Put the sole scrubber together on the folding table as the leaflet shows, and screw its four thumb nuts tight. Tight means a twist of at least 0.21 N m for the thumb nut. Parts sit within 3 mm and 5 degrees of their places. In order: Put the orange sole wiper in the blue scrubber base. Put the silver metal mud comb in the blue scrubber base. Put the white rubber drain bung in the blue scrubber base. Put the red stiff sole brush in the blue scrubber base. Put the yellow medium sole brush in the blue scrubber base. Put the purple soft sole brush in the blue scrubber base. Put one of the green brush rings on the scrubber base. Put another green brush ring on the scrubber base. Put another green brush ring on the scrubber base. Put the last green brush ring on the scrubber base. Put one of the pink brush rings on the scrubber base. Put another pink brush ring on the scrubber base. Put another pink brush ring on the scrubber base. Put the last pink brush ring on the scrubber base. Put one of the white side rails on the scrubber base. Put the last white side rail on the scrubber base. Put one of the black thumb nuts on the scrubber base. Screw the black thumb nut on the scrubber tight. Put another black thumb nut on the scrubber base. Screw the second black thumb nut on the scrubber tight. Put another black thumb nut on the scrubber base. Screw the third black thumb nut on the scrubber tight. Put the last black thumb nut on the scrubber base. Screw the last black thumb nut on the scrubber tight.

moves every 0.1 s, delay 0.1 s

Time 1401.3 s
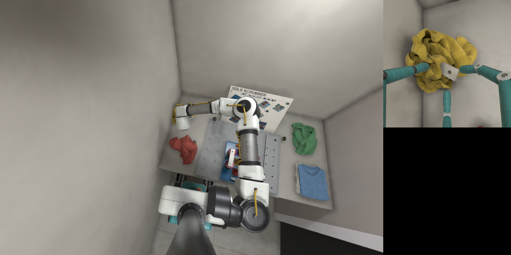C566 R485754384495583556566545440061t500456699i529516700m471517699e557639331

R497516506506488493500
R497518510504493496500
R498516512
R498514510
R498511508e495509500
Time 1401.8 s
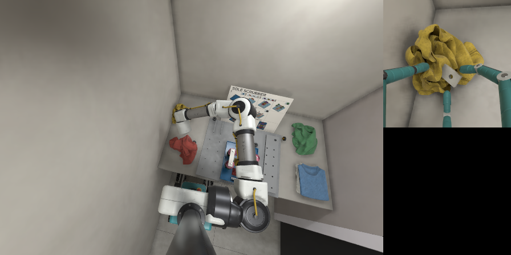C566 R484761388494579561577543453061t500456699i529516700m471517699e554644332

R498507505
R498504503
hold
hold
hold
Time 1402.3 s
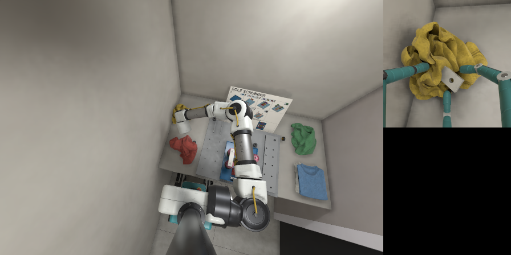C566 R484766390493579561577543453061t500456699i529516700m471517699e552647333

hold
hold
R500498500
R501498501
hold
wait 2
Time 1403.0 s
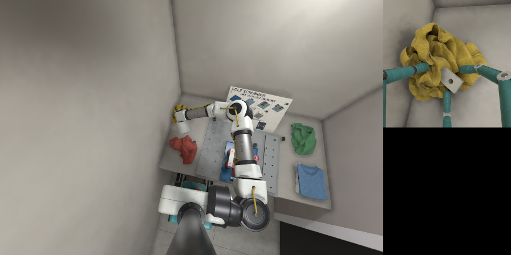C566 R484766391493579561577543453061t500456699i529516700m471517699e553647333

hold
Ri488493500m511494501
hold
Ri488493500m512493500
Ri493496499m508495499
Ri491496499m512494498
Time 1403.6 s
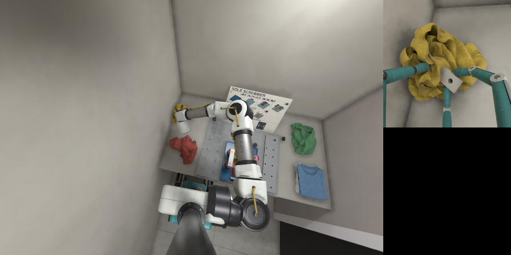C566 R484766391493579561577543453046t500456699i519510700m480510701e553647333

Ri486495497m516493497
Ri483495496m518494496
Ri479496494m521495494
Ri477498493m522498493
Ri475501493m523500493
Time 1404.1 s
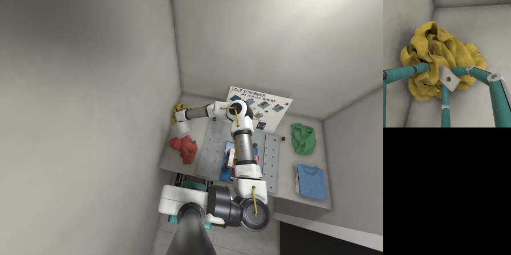C566 R484766391493579561577543453042t500456699i518507701m483507701e553647333

hold
hold
hold
R499498499500499499500
R500497499500497497500
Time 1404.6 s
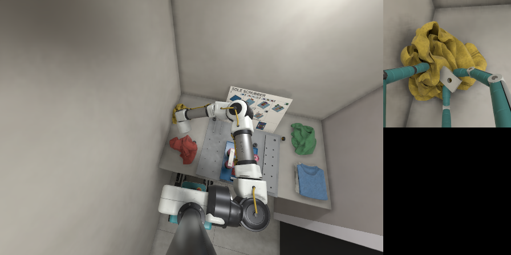C566 R484766391493579561577543453043t500456699i517510701m482509701e553647333

R500496499501496496500
R501495499501494495500
R502495499502493493500
R503494499502492492500
R503495498502492492500
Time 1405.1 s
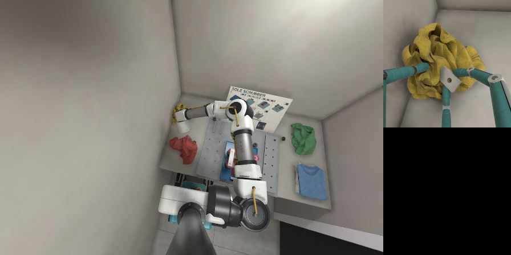C566 R485764391494578562584538460043t500456699i517510701m482509701e552644332

R502494498501492492500e501496500
R502494498501492492500e504499500
R502494498502492492500
R503493498502492492500e502497500
R503493498502491491500
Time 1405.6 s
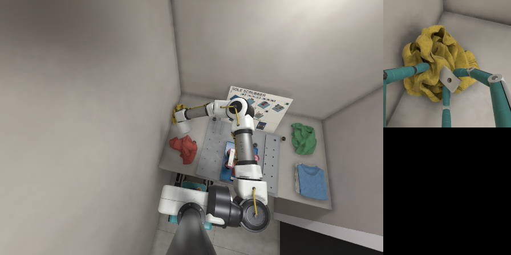C566 R486761390496577563591529471043t500456699i517510701m482509701e552642332

R503494498502491491500
R502494498502491491500
R502495498502492492500e499495500
R502495498502492492500e502498500
R503495498502492492500e505500500
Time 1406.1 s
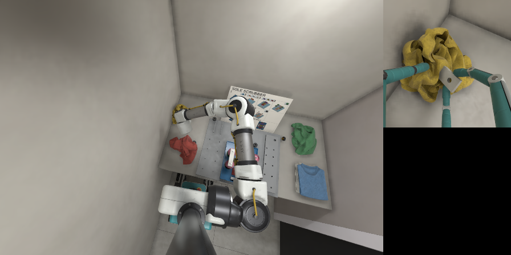C566 R488760390497576564596519482043t500456699i517510701m482509701e551640332

R503495498502492492500
R503496498501492492500e503499500
R502495498501491492500
R502494498502491492500
R503492498502492492500
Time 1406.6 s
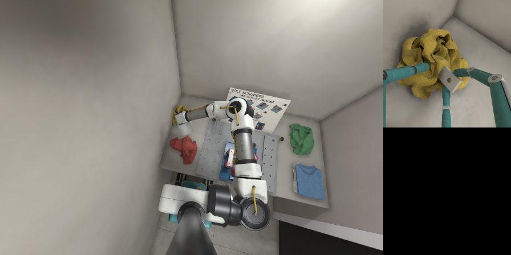C566 R489763391498575566600508495043t500456699i517510701m482509701e552643333

R504489499504494492500
R505487500504496493500
R506484501505498495500
R508482503506501497500
R508482504507503498500
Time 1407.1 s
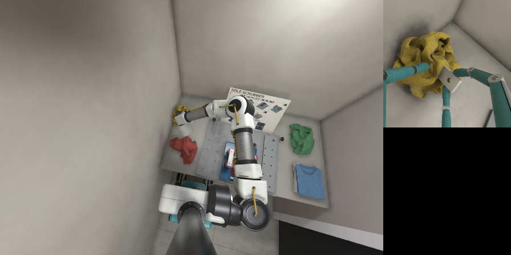C566 R491758391500572569600499501043t500456699i517510701m482509701e551639333

R508483504507505499500
R507482504507505500500
R506482504507505500500e497493497
R506482504507504500500
R506483505507504499500
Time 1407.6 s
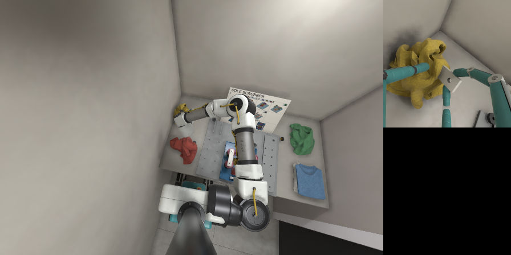C566 R495748394505565576600499494043t500456699i517510701m482509701e550634332

R505482507507504499500
R504483507507504499500
R503483509507503499500
R503483509507503499500
R504483510506503499500
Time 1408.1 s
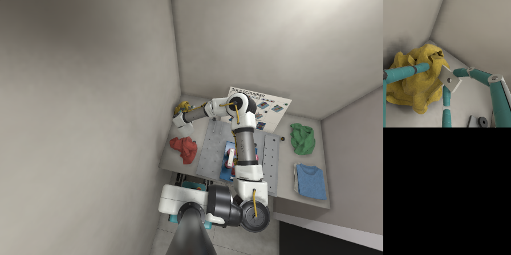C566 R498740397509557581599499489044t500456699i517510701m482510701e549631331

R504483509506503499500
R503483510506502499500
R503483510507502499500
R503483510507502499500e495495498
R503484510507503499500
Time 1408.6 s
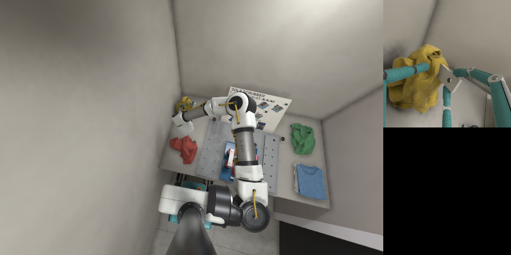C566 R500733402513550586599498486044t500456699i517510701m482510701e548629330

R502484509506502499500
R501485508505502500500
R502487506505502500500
R502489505
R501492504503501499500
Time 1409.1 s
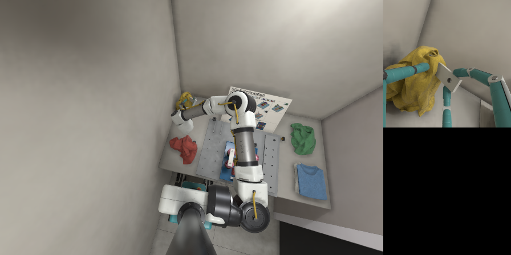C566 R502727405516544588599499483044t500456699i517510701m482510701e547626330

R500493503503501499500
hold
hold
hold
R500499499500500500500
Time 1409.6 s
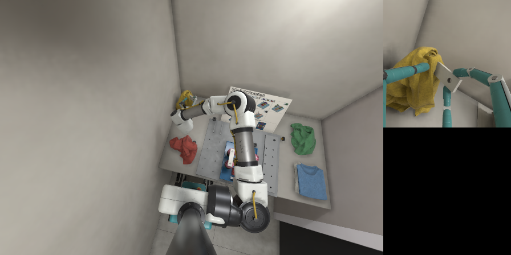C566 R502725406517542589598499482044t500456699i517510701m482510701e546626329

hold
hold
hold
hold
hold
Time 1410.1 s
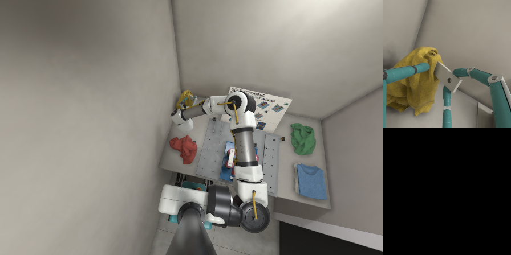C566 R502725406517542589598499482044t500456699i517510701m482510701e547626329

hold
hold
hold
R499496499498499500500
R500493499496499501500
R501488499493498501500
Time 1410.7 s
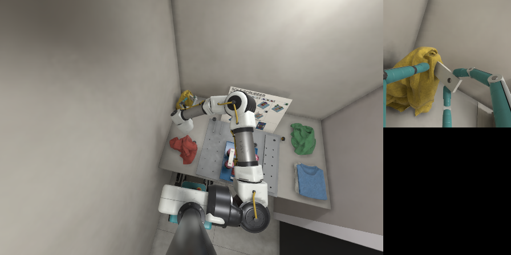C566 R502725406516543589598499483044t500456699i517510701m482511701e548625329

R501485498490498501500
R502482498488497502500
R502479498486497502500
R503478498486496502500
R503477499485496502500
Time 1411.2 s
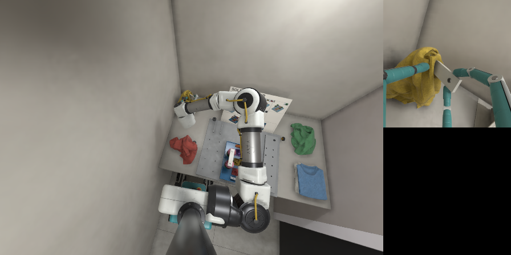C566 R503720405513556582599498486044t500456699i517510701m482510701e557616326

R502478499485496503500e526481488
R502479499485497503500
R501481499486499504500
R501482499486501505500
R500484499486502505500
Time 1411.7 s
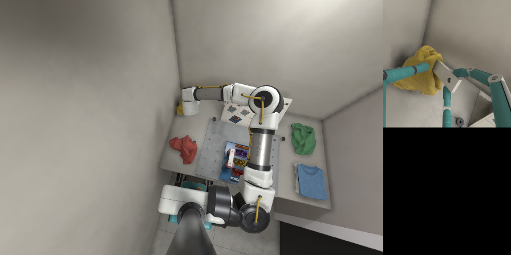C566 R504713404508571570599499490044t500456699i517510701m482510701e565610322

R501486499486502505500
R501487499486502506500
R502487499486503506500
R502487499486503506500
R502488499486503505500
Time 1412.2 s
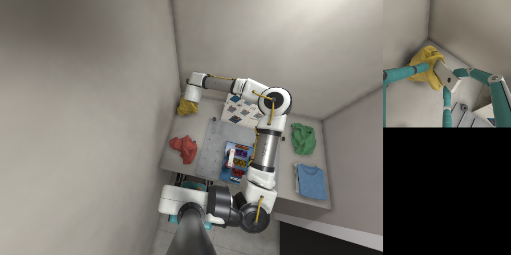C566 R505709403504584553599505486044t500456699i517510701m482510701e573612321

R501489499486503505500
R501488499486503505500
R500489499487504505500
R500491499488503505500
R500492499490503504500
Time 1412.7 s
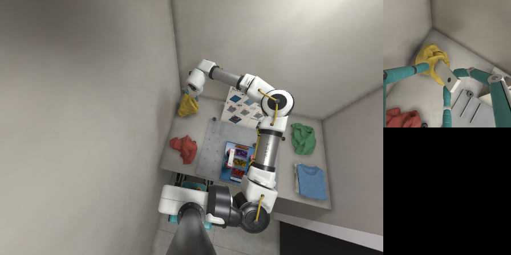C566 R505705402500593536598508480044t500456699i517510701m482510701e575617323

R500493499492502503500
R500494499494501502500
R499495499496501502500
hold
hold
